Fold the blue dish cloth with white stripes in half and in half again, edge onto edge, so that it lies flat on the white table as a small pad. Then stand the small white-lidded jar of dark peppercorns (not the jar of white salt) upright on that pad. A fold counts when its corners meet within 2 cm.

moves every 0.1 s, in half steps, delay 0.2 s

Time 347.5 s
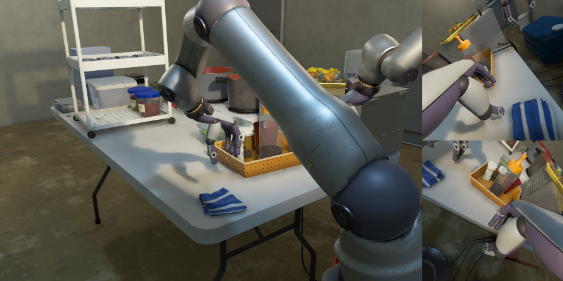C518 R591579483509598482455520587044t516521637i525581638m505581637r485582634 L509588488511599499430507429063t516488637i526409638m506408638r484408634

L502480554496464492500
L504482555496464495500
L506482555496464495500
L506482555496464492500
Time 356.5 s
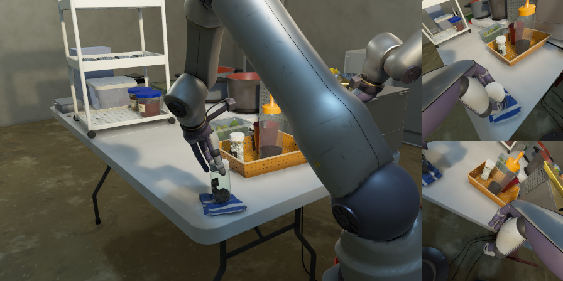C518 R593579483509598482456520587044t516521637i525581638m506581637r485582634 L504590469536593499522491403041t517478636i525420638m506421638r486425634

L500516500
L500512500
L500508500
hold
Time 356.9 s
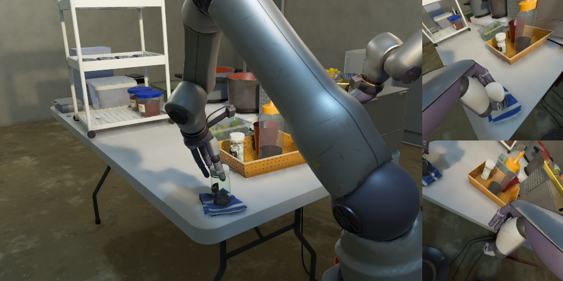C518 R593579483509598482456520587044t516521637i525581638m505581637r485582634 L504594469536593499522491403041t517478636i525420638m505421638r486425634

L500502500
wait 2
L500494500
L500484500
L501480498
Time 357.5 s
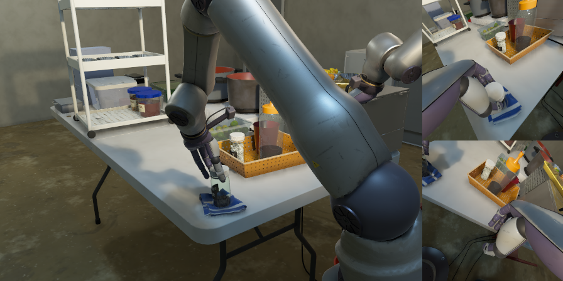C518 R593579483509598482456520587044t516521637i525581638m506581637r485582634 L504594469536593499522491403041t517478636i525420638m506421638r486425634

L498480496
L494486491
L491492484
L492500483
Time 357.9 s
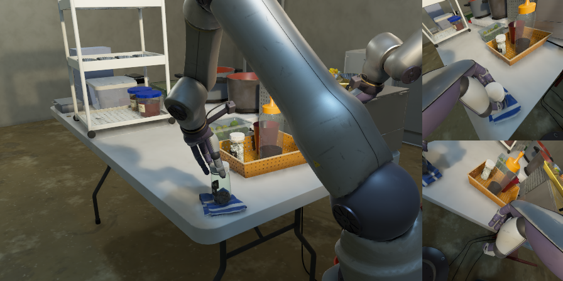C518 R593579483509598482456520587044t516521637i525581638m505581637r485582634 L504591468536593499521491403041t517478636i525420638m505421638r486425634

L493504486
L494510491
L496516495
L498516499
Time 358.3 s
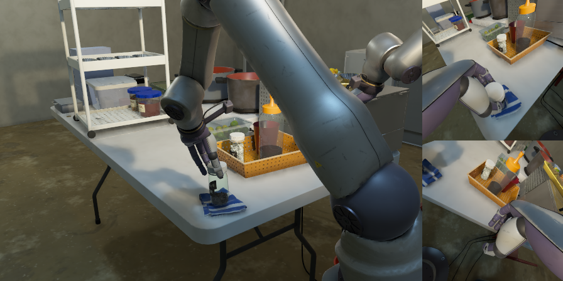C518 R593579483509598482456520587044t516521637i525581638m505581637r485582634 L502590465536593499522491403041t517478636i525420638m506421638r486425634

L498512499
L500510500
L500508500
hold
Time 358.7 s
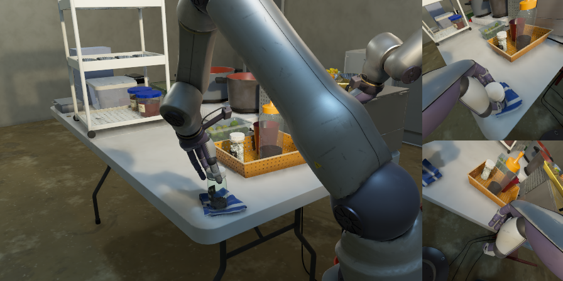C518 R593579483509598482456520588044t516521637i525581638m505581637r485582634 L502594465536593499522491403041t517478636i525420638m506421638r486425634

hold
Lt501482497i499513497
hold
R497500501t500497500i500503500m500503500r500503500 L500500500
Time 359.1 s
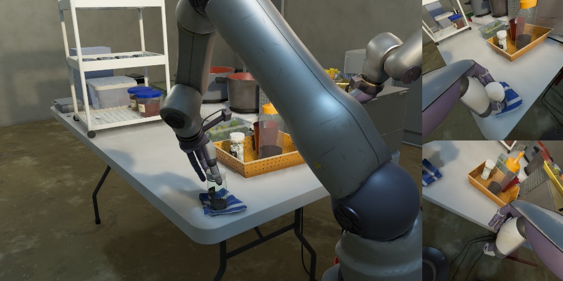C518 R593579483509598482456520587044t516521637i525581638m506581637r485582634 L502594465536593499522491403041t517478636i525420638m506421638r486425634

R484502499498494499500t500492500i501509500m500509500r499509500 L500488500
R465504495499484497500t500492500m500509500 L500474500
R445508492499476497500t500494500 L499462502
R430512489498470496500r500502500 L497456505
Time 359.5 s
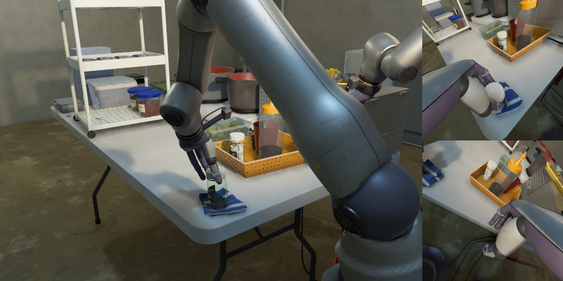C518 R590579483510598482453521586054t516516637i526587638m505587638r485588634 L502593465536593499522491403041t517478637i525421638m506421638r486425634

R421514485497466498500 L488460518
R416516482497464501500 L477468530
R414520478497464501500 L468480544
R413522475499464502500 L462488554502500501500
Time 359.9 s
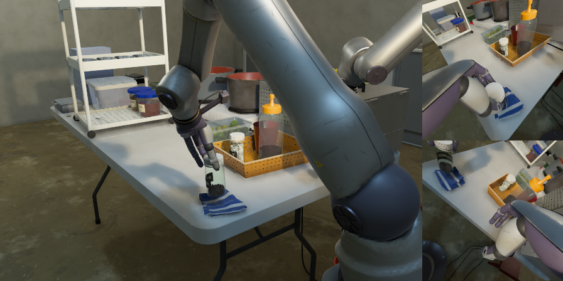C518 R575582480517597483435524572062t516512637i526590638m506591638r485591634 L500584467536593499522491403041t516478637i525421638m506421638r486425634

R414524474499464504500 L460492560
R415524472500464507500 L460490555
R411528471501464510500 L463492552
R412530470501466513500 L467492545
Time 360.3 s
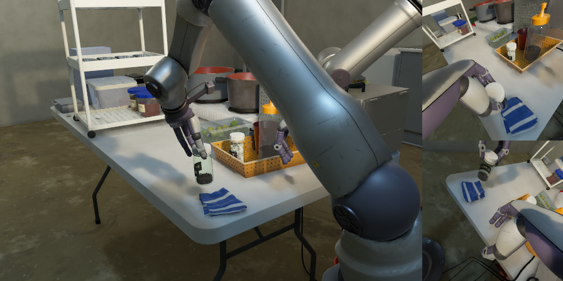C518 R556587475519597487417523551062t516512637i526590638m505591638r485591634 L492581479535594499521491403041t516478637i525421638m505421638r486425634

R414532471503468514500 L476494532
R414534474504468515500 L486496522
R413536475506468516500 L492498512
R412536477508470520500
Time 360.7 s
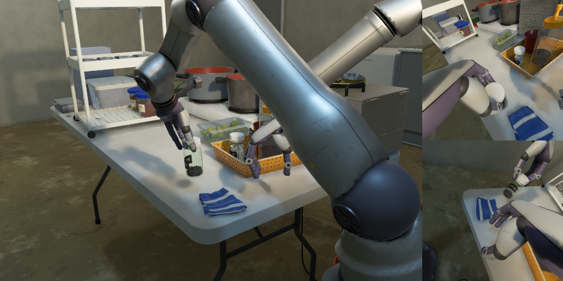C518 R536594469513599493405515529062t516512637i526590638m505591638r485591634 L485580487535594499521491403041t516478637i525421638m506421638r486425634

R420534480510474521500
R430534486509478518500
R445526492509484516500 L500500500
R462520496507490512500
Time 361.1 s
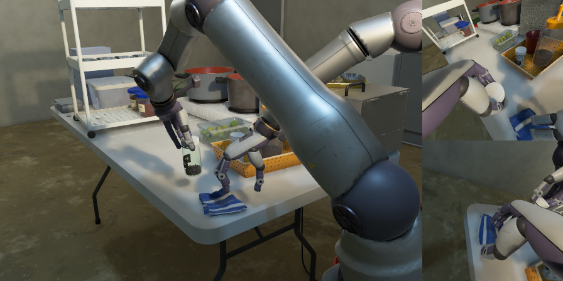C518 R517601464500600501400500508062t516512637i526590638m505591638r485591634 L485580488535594499522491403041t516478637i525421638m506421638r486425634

R481510499
R494502501
R500500500502500501500
hold
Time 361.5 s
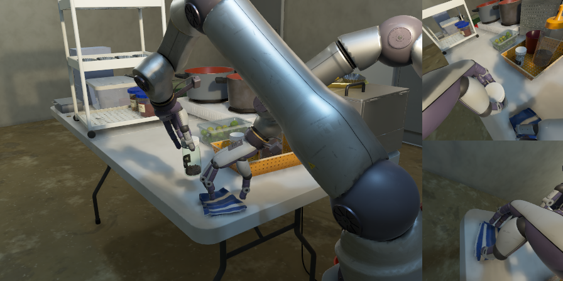C518 R510605463494600505400494501062t516512637i526590638m505591638r485591634 L485580488535594500522492403041t516478637i525421638m505421638r486425634

hold
R500514500
R500530500
R498534499
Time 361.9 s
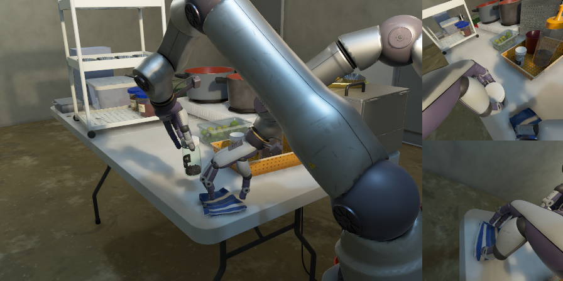C518 R510605463493600506400493501062t516512637i526590638m506591638r485591634 L485580488535594500522492403041t516478637i525421638m505421638r486425634

R499526497
R499520497
R498516499
R498508499
